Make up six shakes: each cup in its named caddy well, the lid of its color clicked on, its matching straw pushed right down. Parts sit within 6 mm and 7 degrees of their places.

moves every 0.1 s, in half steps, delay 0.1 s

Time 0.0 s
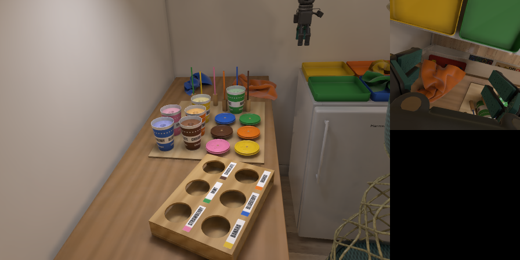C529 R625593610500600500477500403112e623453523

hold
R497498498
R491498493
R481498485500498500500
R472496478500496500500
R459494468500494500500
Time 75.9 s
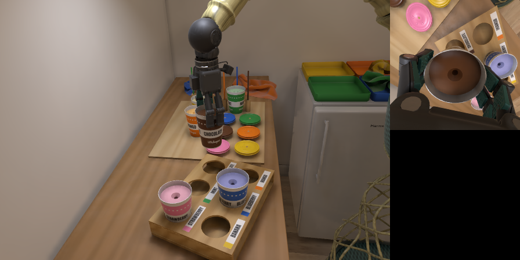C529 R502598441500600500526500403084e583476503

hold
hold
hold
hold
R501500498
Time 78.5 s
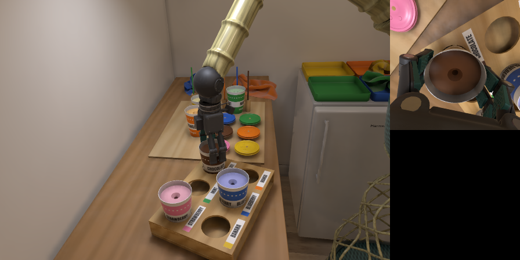C529 R503629441500600500526500403084e571490497

hold
R502500501
R500504500
R500504500
R501504498
R501502498
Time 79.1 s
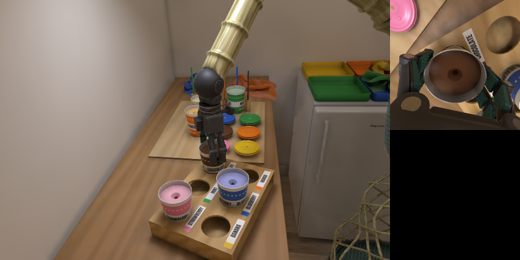C529 R503630441500600500526500403084e570491497

R500502500
R500502500
R500498500
hold
hold
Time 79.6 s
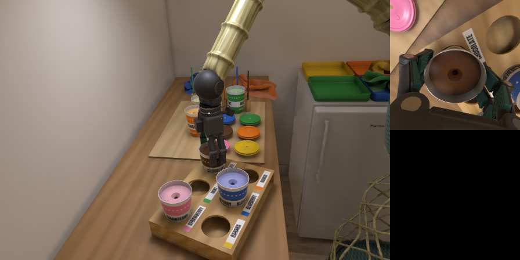C529 R503631441500600500526500403084e570491497

hold
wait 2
R502498501500500500520
R502500501
hold
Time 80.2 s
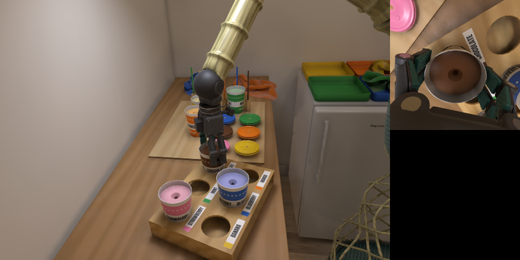C529 R503631441500600500526500403103e570491497

hold
hold
hold
R501492498
R501486498
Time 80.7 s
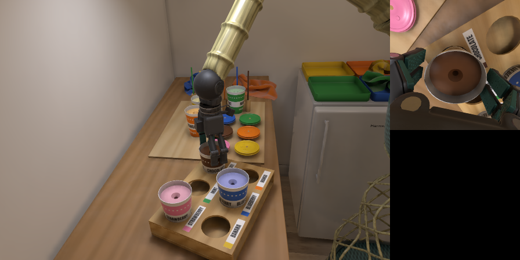C529 R503631441500600500526500403104e570491497

R500476500
R500466500
R500450503
R499442507
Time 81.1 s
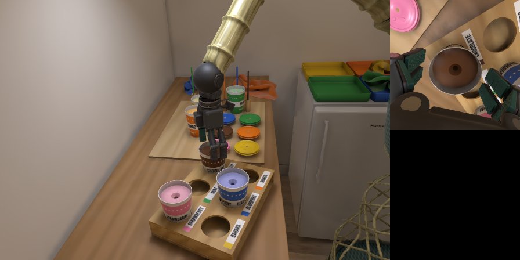C529 R503623441500600500526500403104e574486498

R498440526500496500500
R492446549500492500500e525482552
R486464573500490500500e518496568
R484484586500488500500
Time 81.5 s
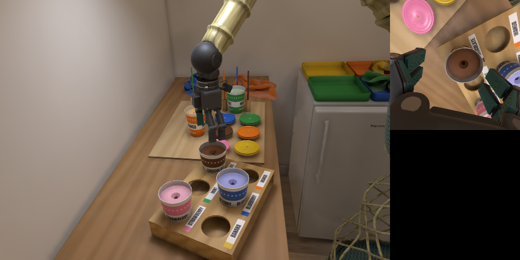C529 R501612451500600500530500405104e579482508

R483496591501486498500
R484500592501484498500
R484500592500484500500e513518571
R484498592500486500500e513520571
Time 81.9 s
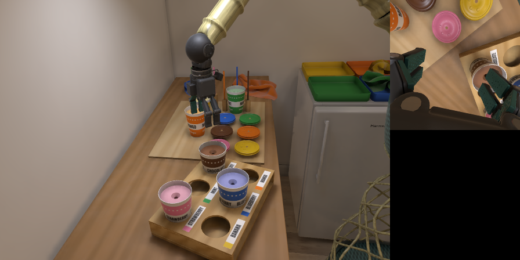C529 R498612471500600499541499409104e582485523

R483498593500486500500e514518564
R482500592502486501500e515518559
R484502589502486501500
R484500589500486500500
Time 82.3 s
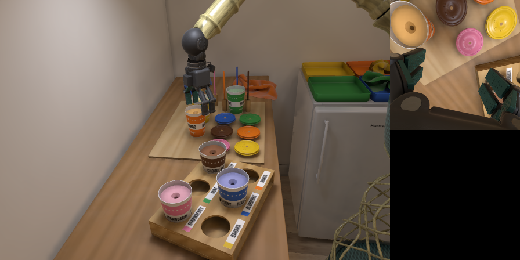C529 R495612489500600500550500413104e584489534

R485500587500486500500
R485504582503488500500e512524547
R486508570503490500500e509526540
R489514560500490500500e507522531
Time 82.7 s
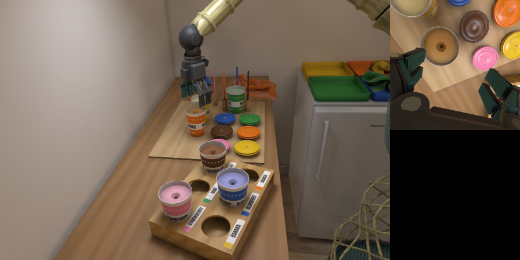C529 R491613509500600500559500419104e588495548

R493520545500492500500e501518521
R495522529e497516513
R497520513502498501500e495512506
R498514503
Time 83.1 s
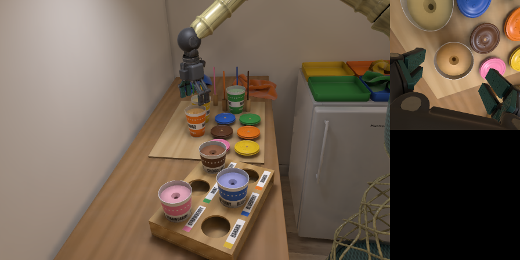C529 R490617517500600500562499422104e588499552

hold
hold
hold
R501502498
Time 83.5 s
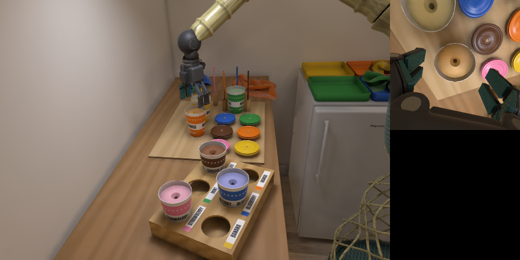C529 R490618517500600500562500422104e587499552

R500508500
R500514500
R500520500
R501526498
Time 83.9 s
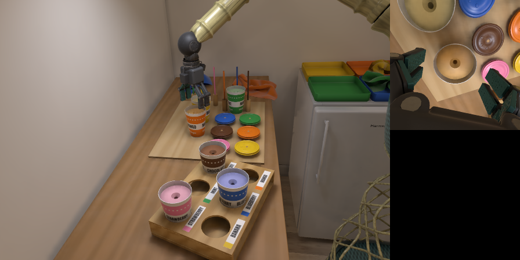C529 R490621517500600500562500422104e586501551

R501532498
R498536499
R498536499
R500530500
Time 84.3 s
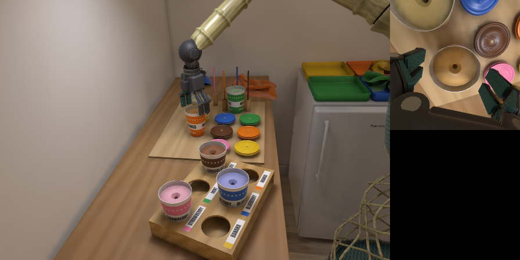C529 R489628517500600500563500422104e584503551

R503522500
R501514498
R498508499
Re501508506
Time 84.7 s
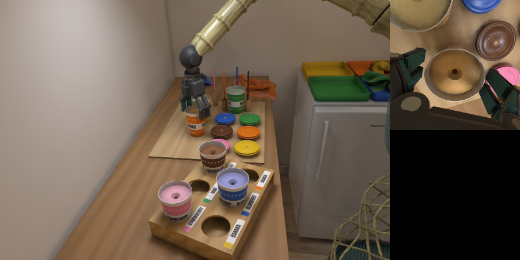C529 R489632517500600500562500422104e582506550

R501500498
hold
hold
R500500500500500500477
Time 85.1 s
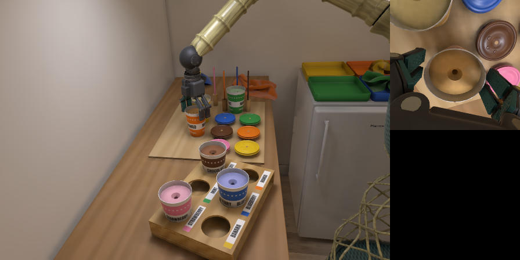C529 R490632517500600500562500422104e582506551

hold
hold
hold
hold
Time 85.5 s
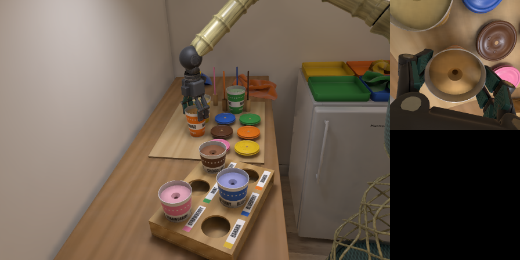C529 R490632517500600500562500422085e582506551

R500498500500500500493
R500498500500500500504
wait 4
R501494498
R501486498
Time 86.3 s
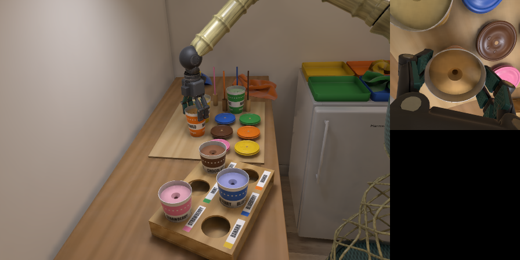C529 R490632517500600500562500422085e583506551

R500476497
R500466497
R500454500
R500444500
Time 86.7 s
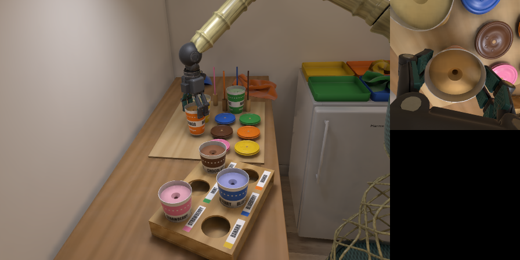C529 R489627517500600500562500422085e585503551

R501432498
R501424498e525470504
R498416499e526470505
R500414497e526466500
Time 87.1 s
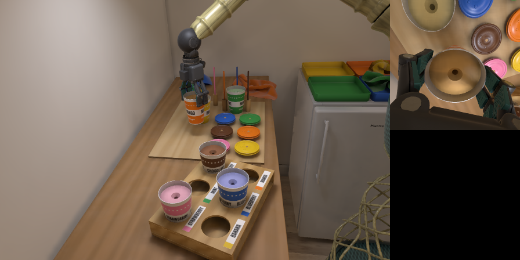C529 R490612517500600500562500422085e590496552

R505416484500502500500e525462491
R514424465500504500500e522460484
R523442444501506498500e517460475
R528462428501510498500e510462467
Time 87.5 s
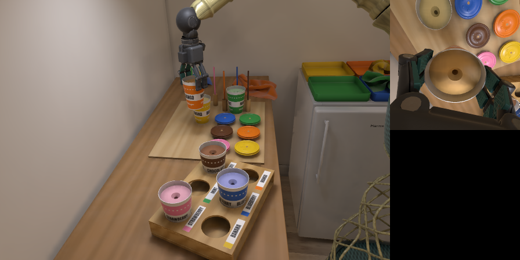C529 R491596512500600500561500420085e595487548

R533484419500510500500
R535494419500510500500
R537496420500512500500
R537496420500512500500
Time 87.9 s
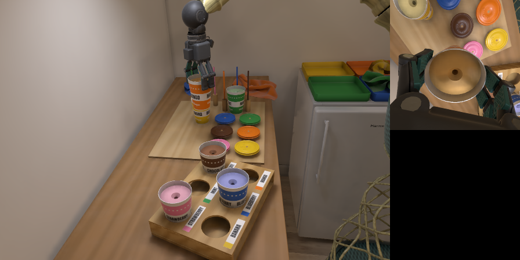C529 R498593495500600500554500416085e596480539

R534498420498510499500e497478462
R534498420498510499500e497480462
R534498420500510500500e497478455
R534498417500510500500
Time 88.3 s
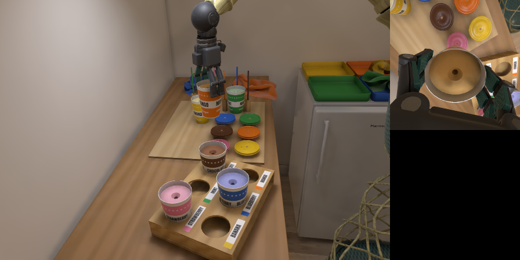C529 R506593477500600500547500412085e595474530

R534498417500510500500
R534498420498510499500
R534498420498510499500
R534496420500510500500e499482446
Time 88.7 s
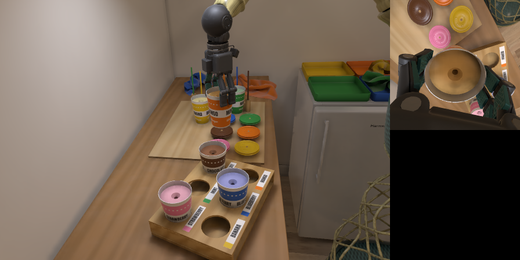C529 R512593462500600500541500409085e595470520

R534498420500510500500
R534498420500512500500
R533498425500510500500
R533498432500508500500
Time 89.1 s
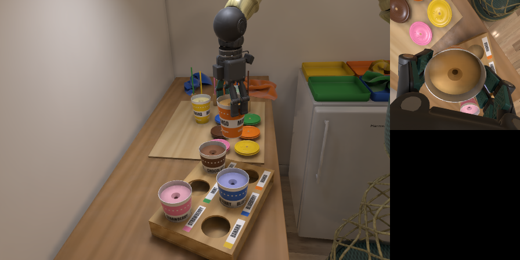C529 R521593442500600501532500405085e595465504

R527502440498508499500
R522506449497508500500e496498466
R517512462
R511516476500502500500
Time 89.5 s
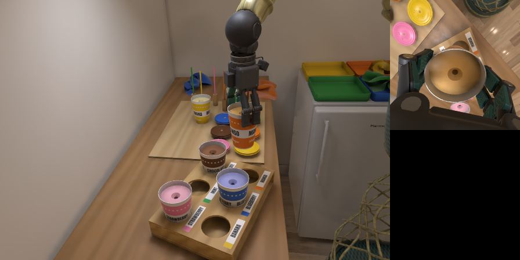C529 R526594429500600500526500403085e595464495

R507514485
R502510494
R501504498
hold
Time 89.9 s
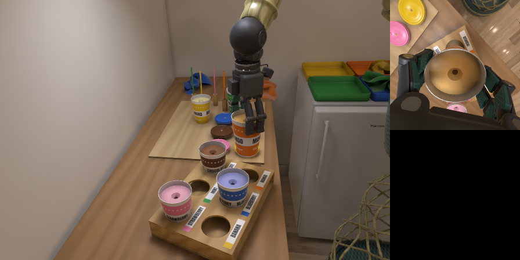C529 R527598427500600500526500403085e594464493

hold
hold
R500502500
R500506500
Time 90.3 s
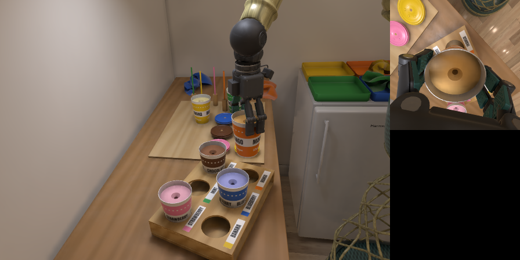C529 R527598427500600500526500403085e594465492

R500516500
R500524500
R501536498
R501544498
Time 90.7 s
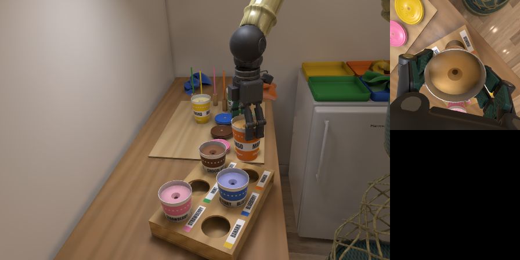C529 R527604427500600500526500403085e591467490

R501550498
R501552498e474524485
R503552500e474524488
R500546500
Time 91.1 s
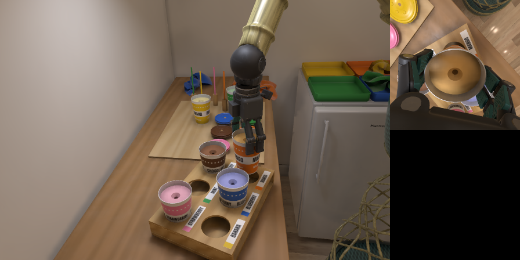C529 R527616426500600500526500403085e585472487

R500540500
R501536498
R500530500
R500526500
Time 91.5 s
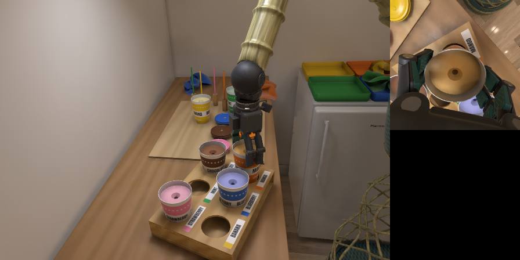C529 R527624426500600500526500403085e581476484

R502520501
R500514500
R500508500
R500504500
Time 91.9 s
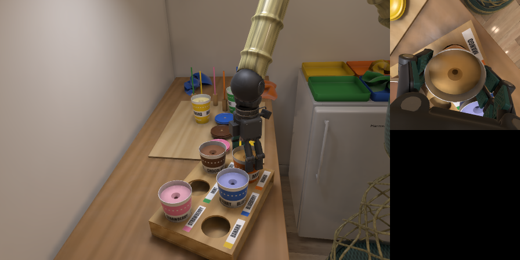C529 R527628426500600500526500403085e580478482

hold
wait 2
R500500500
R500502500
R501502498
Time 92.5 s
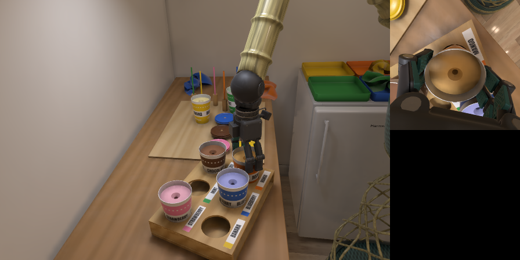C529 R527629427500600500526500403085e579478482

R503502500
R502504501
R500504500
R500504500
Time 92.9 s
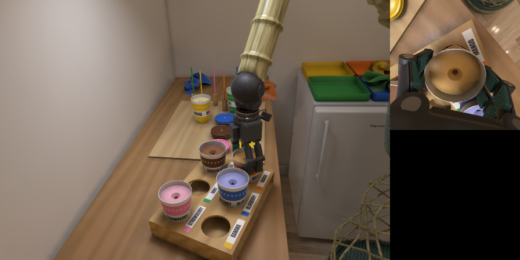C529 R527630427500600500526500403085e579479481

R501504498
R501504498
R500498500
hold
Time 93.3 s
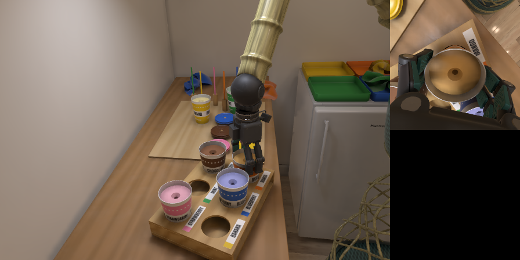C529 R527631427500600500526500403085e578479481

hold
hold
R501498498
hold
R501500498500502500519
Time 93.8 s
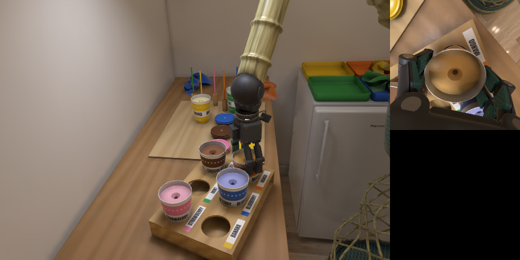C529 R527631427500600500526500403085e579479481

hold
hold
hold
hold
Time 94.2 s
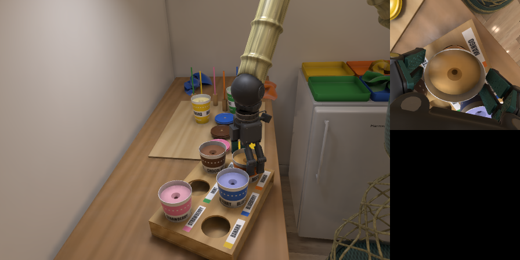C529 R527631426500600500525500403104e579479480

hold
R500494500
R500486500
R502474501
R502462501
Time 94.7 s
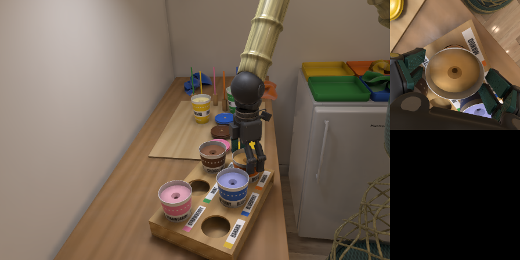C529 R527629426500600500525500403104e579478481

R500448503
R497442508
R492442529
R486448555500498500500e523482566
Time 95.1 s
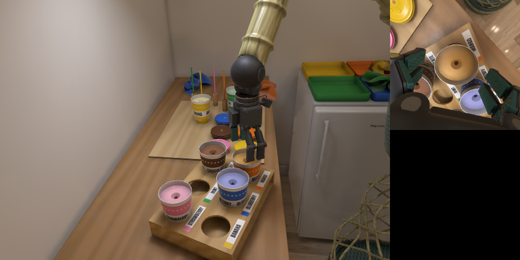C529 R527616429500600500525500403104e586471487

R478466577
R474484589
R474496592
R476500590
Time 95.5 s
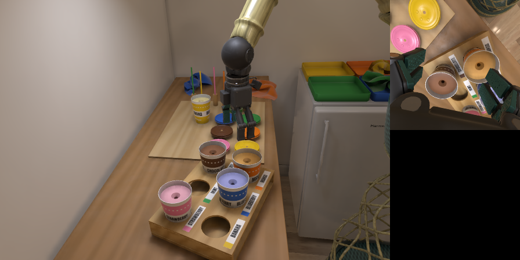C529 R522611448500600500526500403104e589470503

R474500592e506512568
R473500593
R475500594500498500500
R476500593
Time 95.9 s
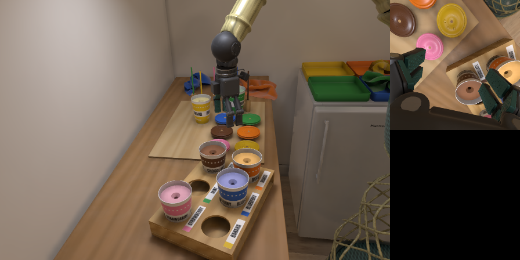C529 R516611468500600499526499404104e591473518

R479498592
R477498591e513516558
R474500592e510520559
R474502592e510520556
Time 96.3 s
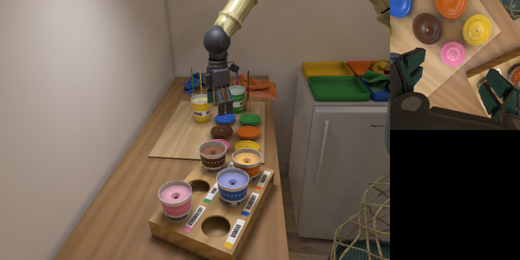C529 R511611489500600499527499404104e593477532

R474502592e511520551
R477502591502498501500e512522550
R474500592e512522547
R474500592e508524545
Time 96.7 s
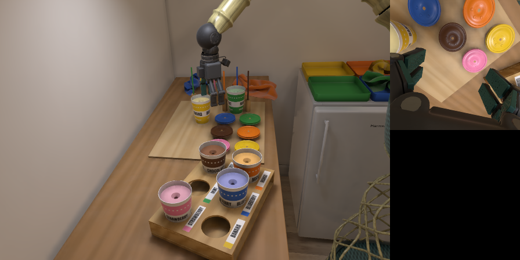C529 R505612509500600499528499404104e596482543

R474500592e507526543
R474500589e508526542
R475498587e506526538
R478500584e506526535
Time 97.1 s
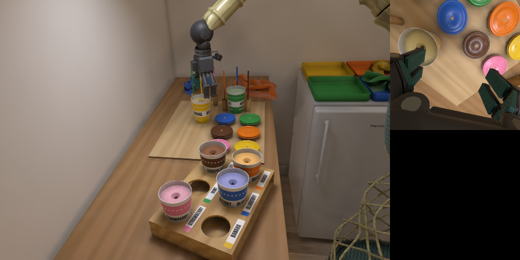C529 R500612529500600499528499404104e598488553

R482508575501498498500
R482514562
R486520545502500501500
R491522528
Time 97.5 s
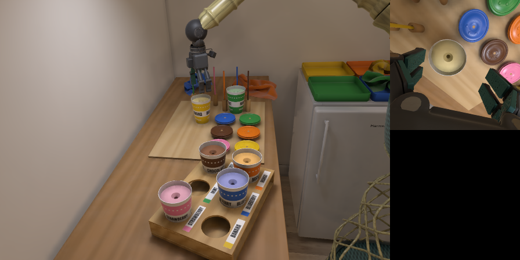C529 R496614542501600499529499404104e598493558

R496518515
R499514504
hold
hold
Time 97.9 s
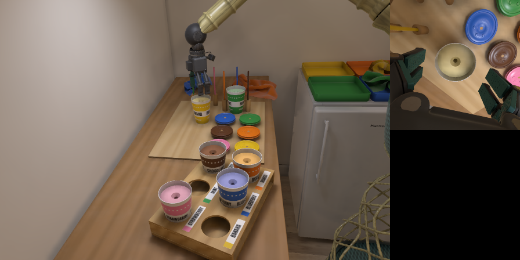C529 R496618545500600500528500404104e596496559

hold
R500504500
R500508500
R501514498
R501518498
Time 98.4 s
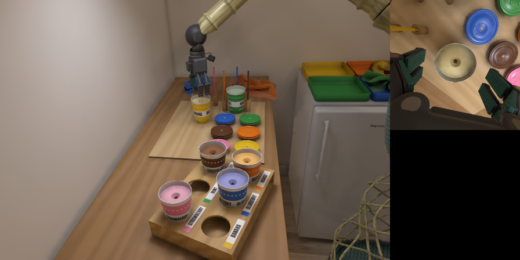C529 R496619545500600500528500404104e596496559

R501526498
R500534500
R500538500e488522506
R500536497
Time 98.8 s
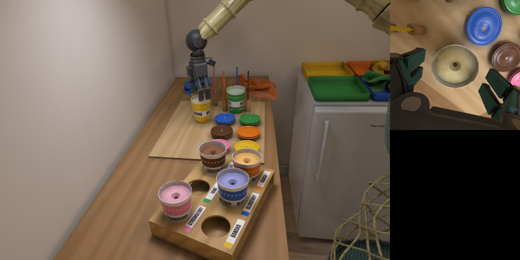C529 R496626545500600500529500404104e593500559

R501528498
R501522498
R500516497
R500510497
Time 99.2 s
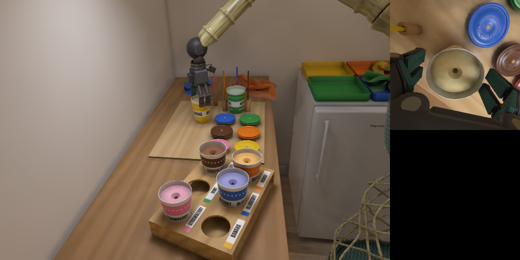C529 R496632545500600500528500404104e591503559

hold
hold
hold
R500498500
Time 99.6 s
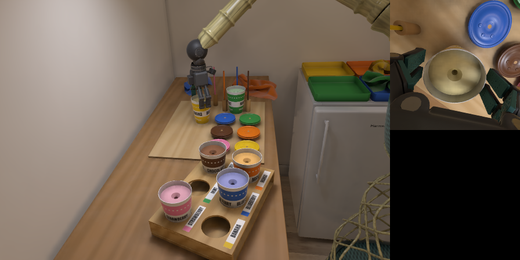C529 R496633545500600500528500404104e591503559

R500500500500500500477
hold
hold
hold
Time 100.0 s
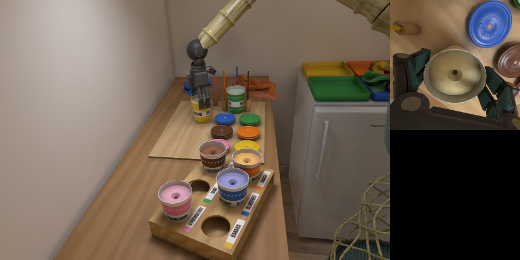C529 R496633545500600500528500404084e591503559

R501498498500500500496
hold
R500498500500500500496
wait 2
R501492498
R501486498
R500474497
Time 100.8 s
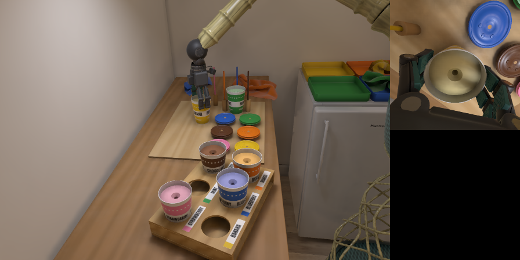C529 R496632545500600500528500404083e592502559

R500464497
R500452497
R500444500e520478503
R500432500e525476504
